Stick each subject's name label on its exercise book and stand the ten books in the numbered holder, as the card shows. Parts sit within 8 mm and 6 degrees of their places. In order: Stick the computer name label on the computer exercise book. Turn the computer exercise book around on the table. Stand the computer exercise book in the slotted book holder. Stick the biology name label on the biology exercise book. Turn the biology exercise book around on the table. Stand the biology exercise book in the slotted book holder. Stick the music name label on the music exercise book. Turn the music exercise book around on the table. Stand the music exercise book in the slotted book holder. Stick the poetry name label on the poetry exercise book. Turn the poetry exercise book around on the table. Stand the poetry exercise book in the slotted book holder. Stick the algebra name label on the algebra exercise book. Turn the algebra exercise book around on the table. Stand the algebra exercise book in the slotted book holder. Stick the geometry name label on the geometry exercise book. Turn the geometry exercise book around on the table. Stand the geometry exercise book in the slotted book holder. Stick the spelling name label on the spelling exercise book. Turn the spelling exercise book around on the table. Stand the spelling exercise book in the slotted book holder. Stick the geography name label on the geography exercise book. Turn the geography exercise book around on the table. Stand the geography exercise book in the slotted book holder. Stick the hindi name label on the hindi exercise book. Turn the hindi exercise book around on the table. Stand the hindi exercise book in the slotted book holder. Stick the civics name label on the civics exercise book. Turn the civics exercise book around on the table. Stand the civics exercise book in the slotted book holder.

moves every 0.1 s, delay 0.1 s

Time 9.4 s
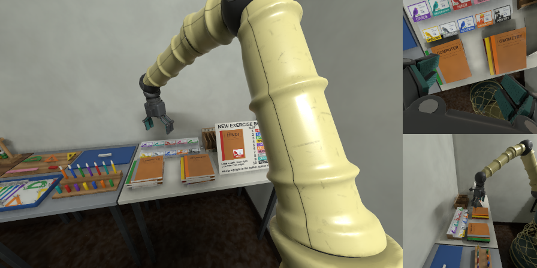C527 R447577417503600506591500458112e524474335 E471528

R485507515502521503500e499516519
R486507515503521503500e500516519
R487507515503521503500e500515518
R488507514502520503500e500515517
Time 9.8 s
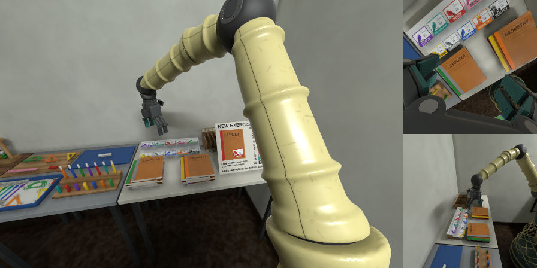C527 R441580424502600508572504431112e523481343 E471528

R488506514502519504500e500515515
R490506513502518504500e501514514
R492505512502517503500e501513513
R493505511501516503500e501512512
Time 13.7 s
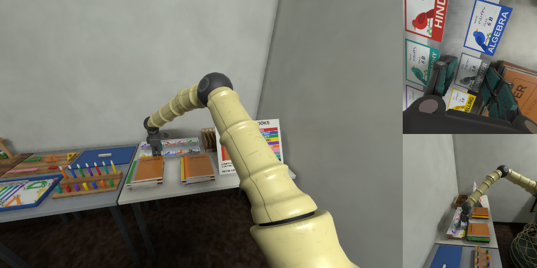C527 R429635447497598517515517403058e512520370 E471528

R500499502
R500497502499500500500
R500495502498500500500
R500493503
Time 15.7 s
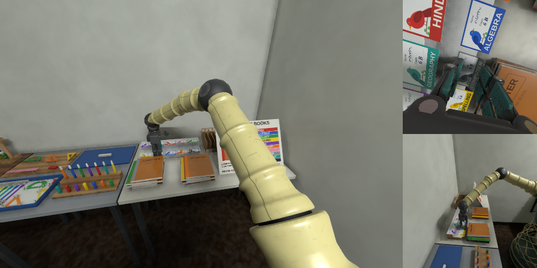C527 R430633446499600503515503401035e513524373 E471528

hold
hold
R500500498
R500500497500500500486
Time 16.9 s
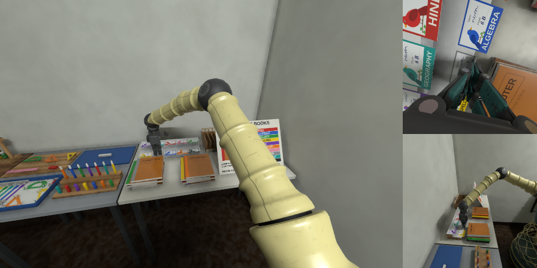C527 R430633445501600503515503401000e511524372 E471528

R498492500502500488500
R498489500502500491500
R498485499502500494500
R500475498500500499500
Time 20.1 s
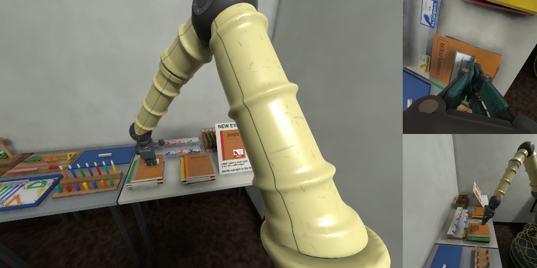C527 R436616399494595530518531407000e510477334 E471528

hold
hold
hold
R499501500
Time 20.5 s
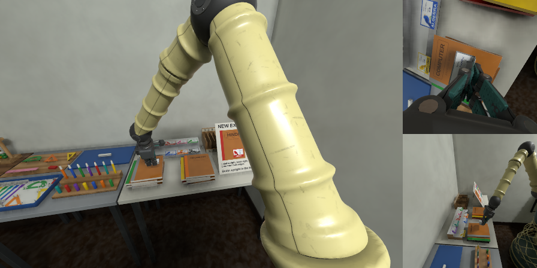C527 R436616399494595530518531407000e510477334 E471528

R499502500
R499501500
hold
hold
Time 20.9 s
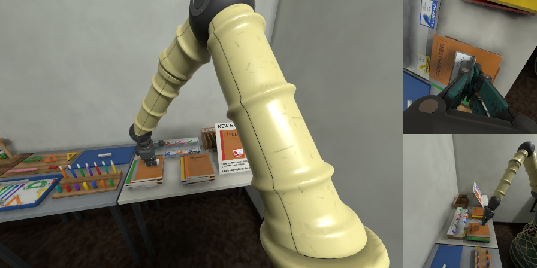C527 R436617399494595530518531407000e510477334 E471528

hold
R500507497502500501500e484497488
R501512495503500501500e472496480
R501512492499500499500e483500491
R502510491493500498500e503506510
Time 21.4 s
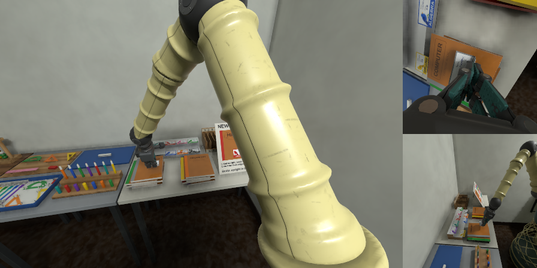C527 R436620398493594532517533407000e504477330 E471528

R503511494487500498500e518514528
R502511496484500497500e527521541
R500511498483500497500e527527544
R500511499484500497500e522529540
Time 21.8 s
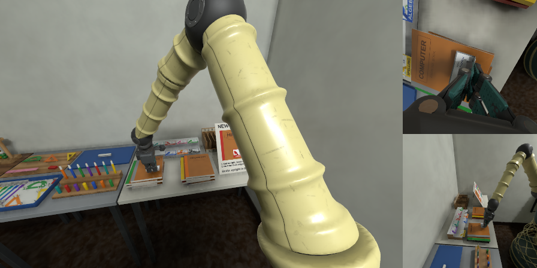C527 R437624395497599517518517403000e509482339 E471528

R500510500487500498500e514524530
R500507501491500499500e508517520
R499508500495500499500e503512512
R499510499498500500508
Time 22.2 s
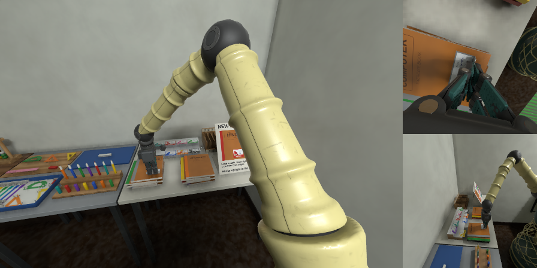C527 R437628395501600497519497402000e515491352 E471528

hold
R500506500
hold
hold
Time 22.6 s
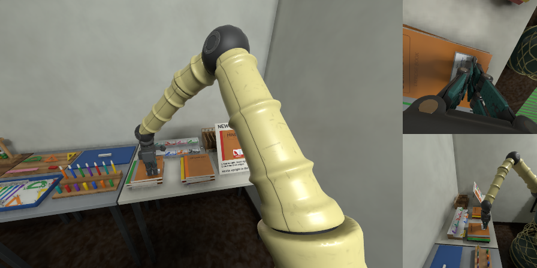C527 R436629395501600496519496402003e516493353 E471528

hold
R500500500
R500494500500500500540
R500487502502500500540
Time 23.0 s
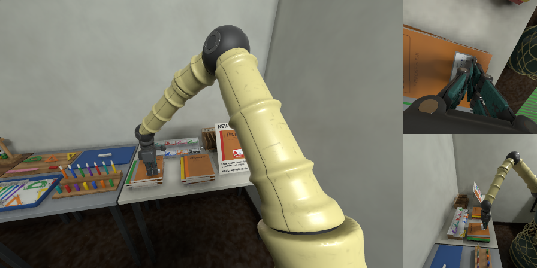C527 R437629395501600496519496402004e516493353 E471528

R500483504504500501540
R497487510503500501540
R495495517501500500540e499505505
R494504521500500500540e497512510
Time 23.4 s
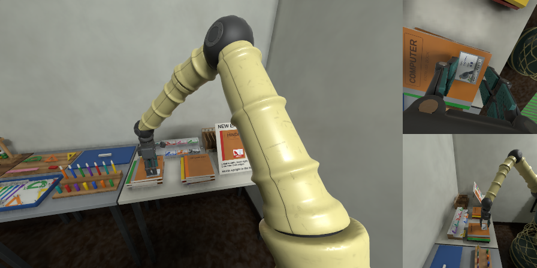C527 R436623398500600500519500402062e516489351 E471528

R494509520500500500526e495514511
R496513515e493515511
R497517511e493513509
R499518506501500500500e493511507
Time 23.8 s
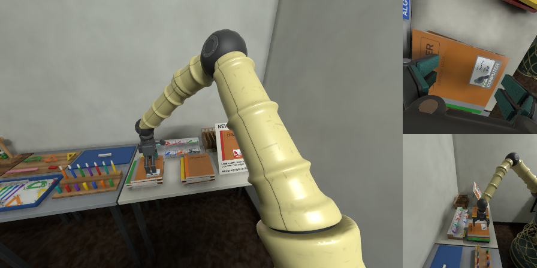C527 R434626406500600499519499402112e515495355 E471528

R499516502
R500511499
R500507499
R501504498500495500500
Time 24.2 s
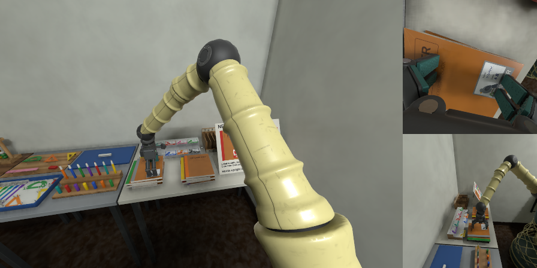C527 R434633407500600500519500402112e512499357 E471528

R502504497500488500500
R504505495500481500500e512504507
R505505494500476500500e515506509
R504504495500471500500e516508511
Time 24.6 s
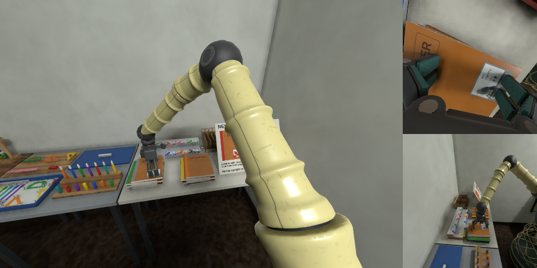C527 R434633406500600500534500406112e515500359 E471528

R502504495500468500500e517510512
R501504496500466500500e516512512
R501504497500466500500e515513512
R499504497500466500500e514513512
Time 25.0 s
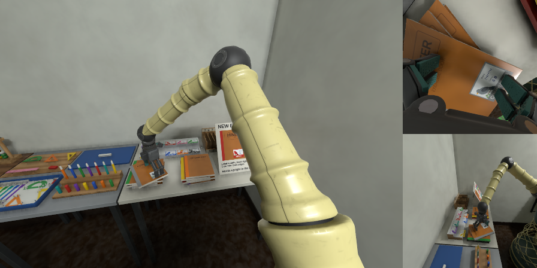C527 R435633404500600500572500431112e522503363 E471528

R498504498500466500500e512514512
R497504499500467500500e510515512
R496505500500467500500e508516512
R494505500500466500500e506516511
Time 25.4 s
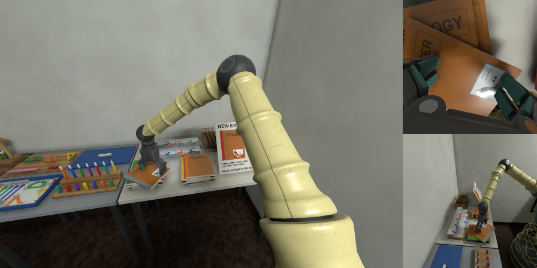C527 R434633404500600500596500474112e528508368 E471528

R493505500500466500500e505516510
R492505500500467500500e503516510
R491505499500467500500e502517510
R491505499500466500500
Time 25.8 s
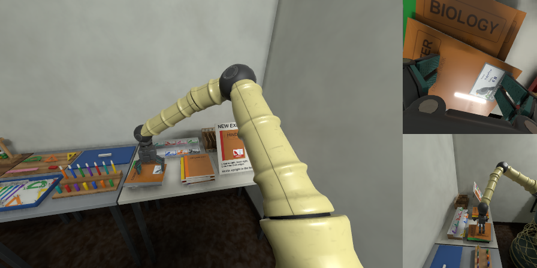C527 R431633404500600500597500523112e530514372 E471528

R491505499500466500500
R491505498500467500500e501516508
R491505496500466500500
R492505495499466500500
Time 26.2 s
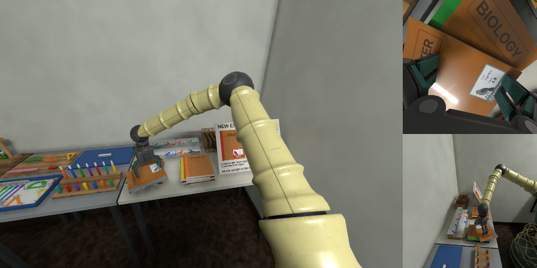C527 R427633403500600500574500567112e530520375 E471528

R492505493499466500500e500515507
R491505493500466500500e501515507
R492505494499467500500
R494505494499470500500
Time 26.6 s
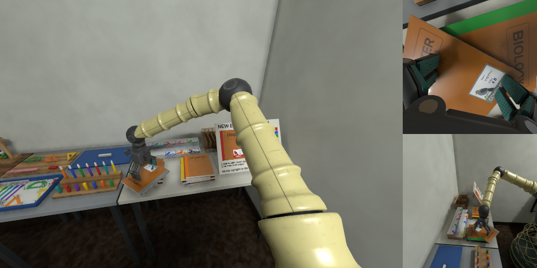C527 R424633401500600500533499594112e530525377 E471528

R495505494500474500500
R497505495499480500500
R498505496499486500500e502509504
R499505498500492500500
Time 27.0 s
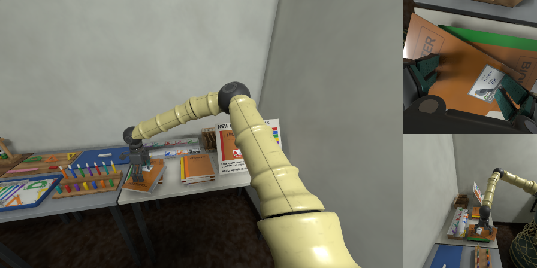C527 R421633399500600500496500600112e530528378 E471528

hold
hold
R502491499501498500500
R504477497504497500486
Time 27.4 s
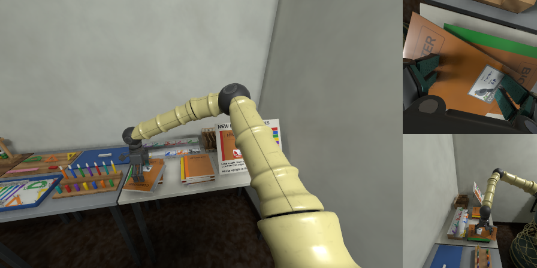C527 R421633398500600500489500599112e530529379 E471528

R505466493512494501500e511468487
R507467489521490502472e510459481
R507476486526490503500e505455476
R507485483527492504487e498457473
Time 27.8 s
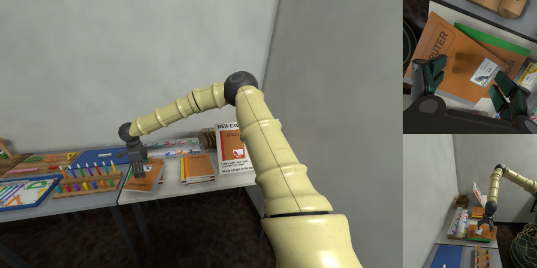C527 R424622396498598518480482596084e534516373 E471528

R506491481526496507500e494462474
R505493479525499509484e488469476
R502495471525505509500e471475477
R499497461524510507484e450482475
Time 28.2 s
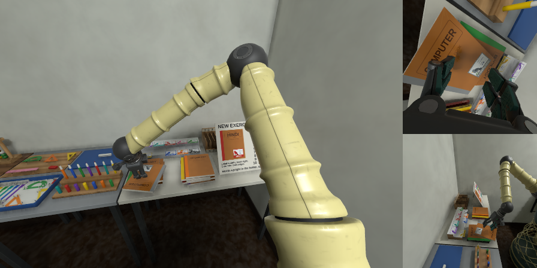C527 R426617388487583554478444580060e532499362 E471528

R496499455522515504500e432488471
R495501452519519501500e424499471
R496508457518519499500e422511474
R496515465519516499500e420519473
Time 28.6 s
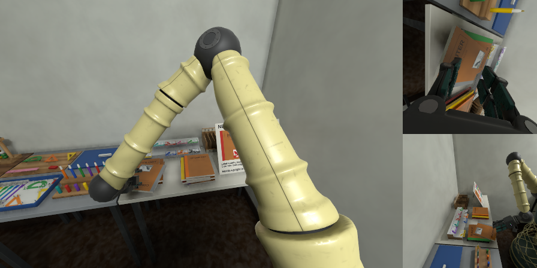C527 R425616369495560580497420560044e507494351 E471528

R497520476519511499492e427523473
R498521488517507499500e442525478
R500517497511504499500e463521487
R500508500505501499500
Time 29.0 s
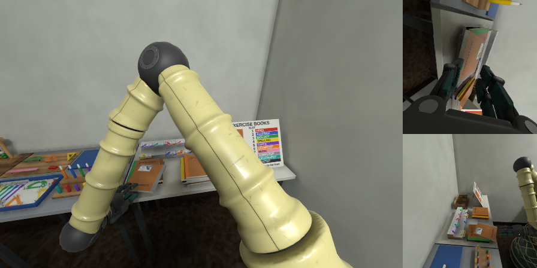C527 R424623359510537592505407536036e477503341 E471528

hold
hold
hold
R500508505505500499500
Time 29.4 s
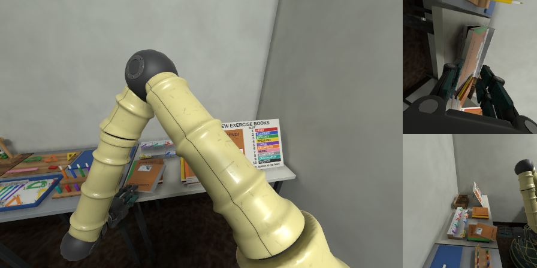C527 R424625359511532594504405532036e473506339 E471528

R501514510510500499500
R501515517509500499500
R503511522505500499500e494513505
R504507523e503508510
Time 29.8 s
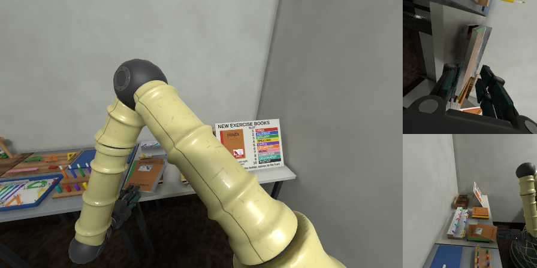C527 R425630363512523597503403522036e466511337 E471528

R503506519500500500464
R501501510
R500496502
R500492499
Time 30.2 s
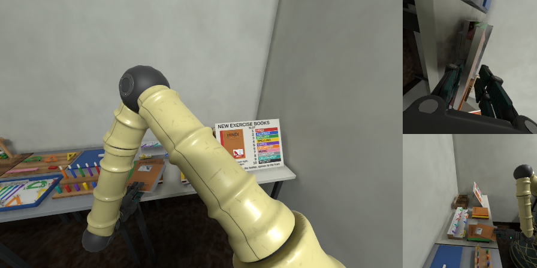C527 R426632371512521597502402521022e467513340 E471528

R500491499
hold
R500498499
hold
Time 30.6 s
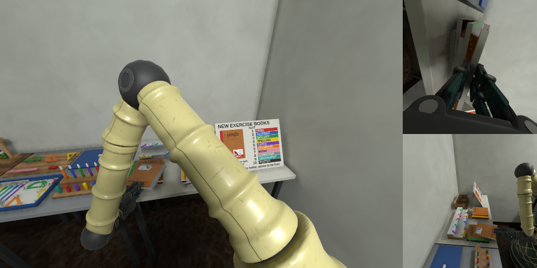C527 R426629371512520597502402520012e468510339 E471528

hold
R503487504e515487504
R508473511496501501500e530475506
R517465523493502502500e546466510
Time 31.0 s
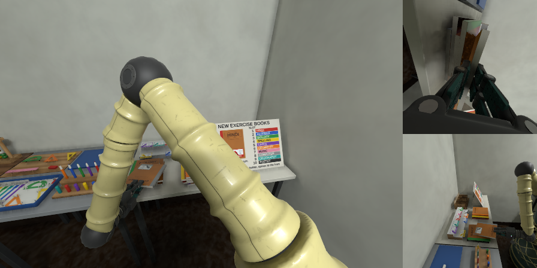C527 R427625372512521597502402520011e470509339 E471528

R525463534494503502500e555466513
R529466540494503502500e559471514
R532471542494504502500e559477514
R532474542494504502500e558481512
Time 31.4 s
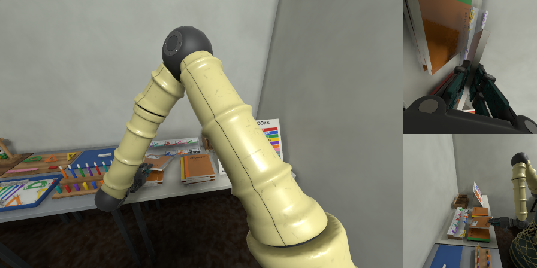C527 R437611386515532593507405532010e493495344 E471528

R531476541494504502500e557484510
R533476542494504502500e558487509
R535476544493505502500e558490508
R535477545493505503500e557494507
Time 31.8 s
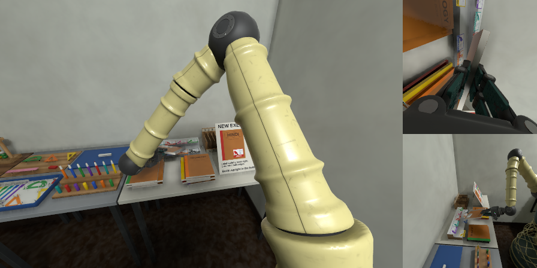C527 R452600405519543588512410542010e519488349 E471528

R534478544493505504500e554497506
R533479543492506504500e550500505
R533479542491507504500e546503505
R533479542491508505500e544506505
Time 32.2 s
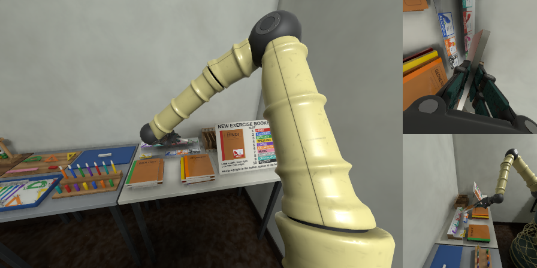C527 R467592424523556579522418552010e544487352 E471528

R534479542491509507500e541509505
R535480542490511508500e537512506
R536480541489513509500e532514508
R538481540487515510500e527516509
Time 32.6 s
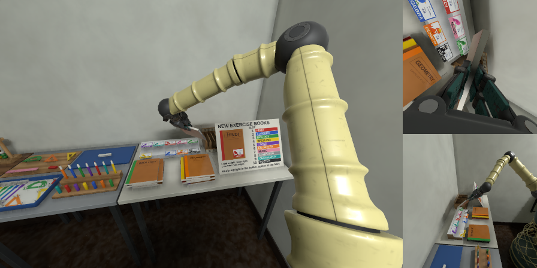C527 R482583443527572564539431561010e562491355 E471528

R539481537487517510500e523518510
R541478534489518510500
R542477531490517510500
R544476528492515510500e518513506
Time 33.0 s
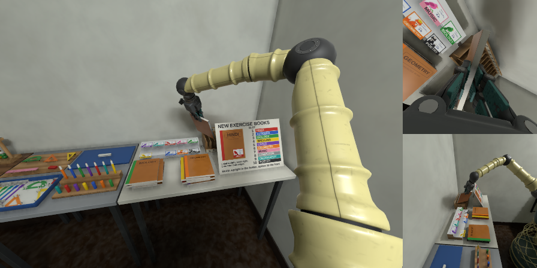C527 R500575459528587541565452559010e573498358 E471528

R545476527494515509500e518514505
R547476525495514509500e517512504
R548475522495513509500e516509502
R548473521496512508500e514509502
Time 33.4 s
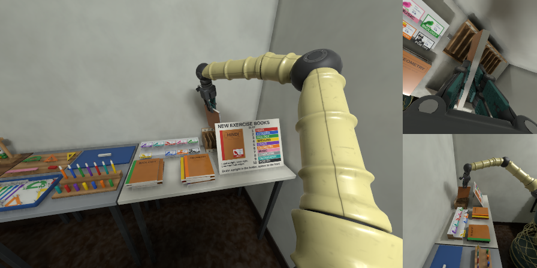C527 R521565470521595525582469548010e581504360 E471528

R548474521497512508500e512511504
R544479520498510507500
R541483518498509507500
R536487516497509506500
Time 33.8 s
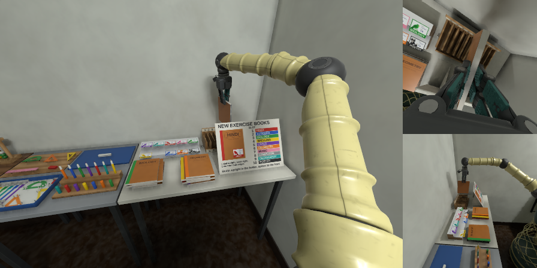C527 R541555479512598516592483534010e587509361 E471528

R533491515497508505500
R531498515496507504500
R531504515496508504500
R527514514496507503500
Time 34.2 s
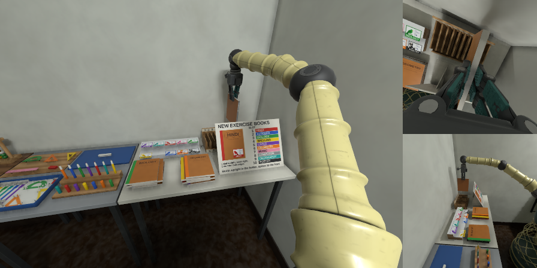C527 R556553486505600509597493524010e585513365 E471528

R521523513496505502500
R512527510496503501500e491524516
R504526506497502500500e494520512
R501516501e497509506
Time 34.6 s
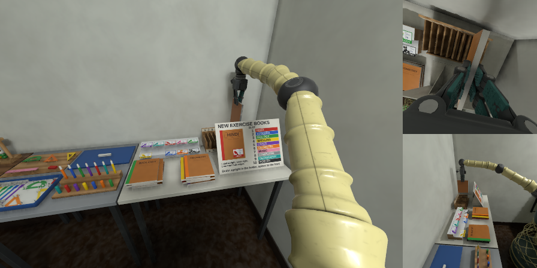C527 R564563491501600502599498517010e581523371 E471528

Re498502503
R499496498500500500500e500499502
hold
hold
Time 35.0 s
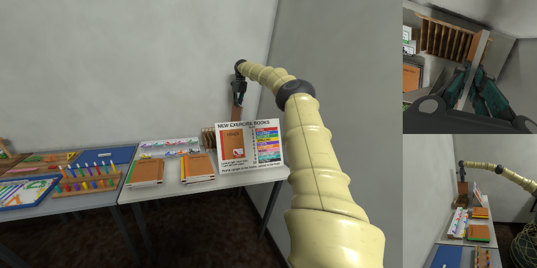C527 R564566492502600501599498516010e580525373 E471528

R500500499
hold
R499504499
R499517500499499500500
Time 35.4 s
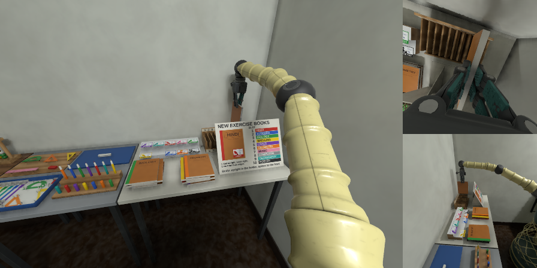C527 R564566491502600501599498516010e581525373 E471528

R500529501500499500500
R500533502501500500500
R500531500
R498529500502500500500
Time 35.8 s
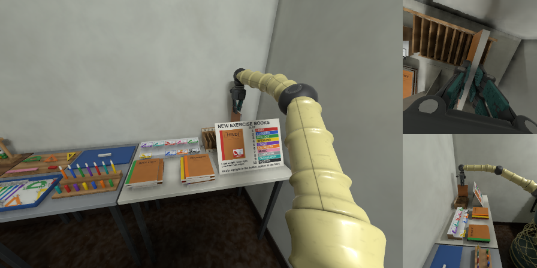C527 R565579492502600501599498517010e584528373 E471528

R496527500e511510501
R498524500
R500521501500500500500
R500519502499500500500
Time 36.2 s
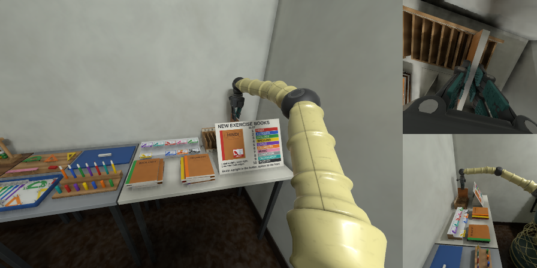C527 R564592493502600502598498517010e588532373 E471528

R499513501498500500514
R499506500499500499506
hold
hold
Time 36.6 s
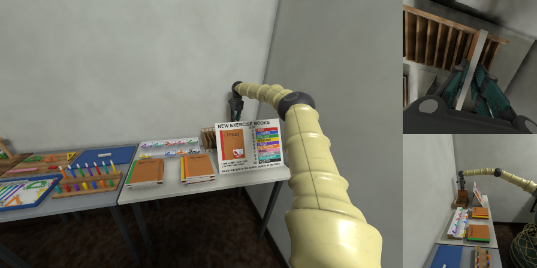C527 R564597493502600500598498517017e586535375 E471528

hold
hold
R500485499
R499470499500501501500
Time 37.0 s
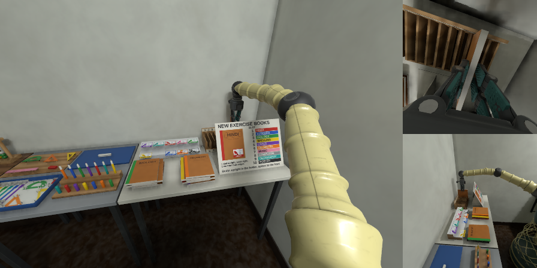C527 R564596493502600500598498517017e586535375 E471528

R492459497500502503500
R483458495500505505507
R465471494499511510500e495494499
R448489492497517516516e500501501
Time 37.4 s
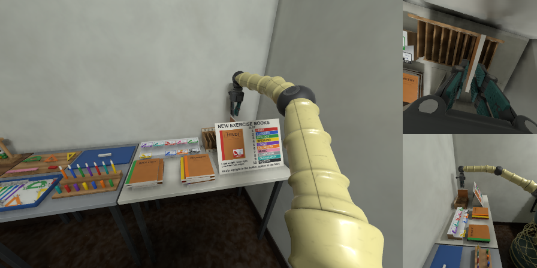C527 R559580492496600500599504511017e583530374 E471528

R442504491496522518500e507502499
R442509490496525517522e513500496
R443511487496529516500e518499494
R444514485495533515500e520497492
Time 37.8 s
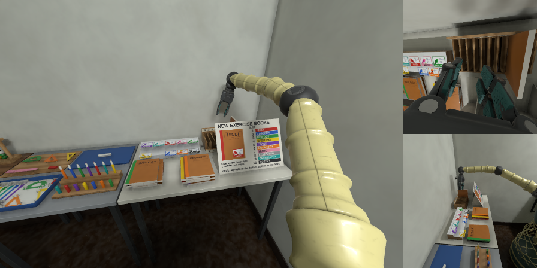C527 R534581489472596501593528477039e585530373 E471528

R445519484495536513500e518495491
R446522483495537511500
R449522479496537507500
R454521475498535502500
